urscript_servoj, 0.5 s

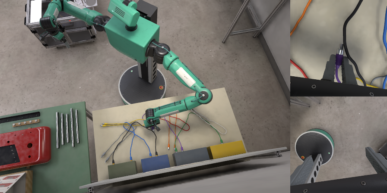R joints 42 89 -11 129 -69 114 -136, 347 -434 375, 0 0 -100, 0 -100 0, 110. L joints 95 74 -120 120 63 -70 105, 478 430 70, 16 18 -97, 79 -61 1, 13. Torso joints 676. Base. Camera 729 568 1546, -28 -21 -94, -53 84 -3
servoj([0.7389, 1.5614, -0.1842, 2.2464, -1.2060, 1.9974, -2.3820]) # right
rq_move(0) # right
servoj([1.6551, 1.2934, -2.0884, 2.0868, 1.1023, -1.2194, 1.8367]) # left
rq_move(224) # left
set_torso([0.676])
set_base([0.000, 0.000, 0.0000])

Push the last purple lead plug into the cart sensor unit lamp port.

servoj([0.7424, 1.5541, -0.1816, 2.2458, -1.2067, 2.0058, -2.3780]) # right
servoj([1.8253, 1.5414, -1.9917, 2.2098, 1.2258, -1.4216, 1.5841]) # left
rq_move(255) # left
